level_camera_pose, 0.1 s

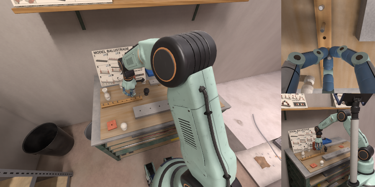R -73 543 450, 0 100 0, -28 0 -96, 3, tips 0 -8 146, 9 6 147, -9 5 146. Base. Head -14 50. Camera 646, 0 77 64, 100 0 0
R482636363500600500472500404003t500500500i500500500m500500500 B500500500 E500500

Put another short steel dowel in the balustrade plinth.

R488631357500600500470500405000t500506497i492495495m507497496
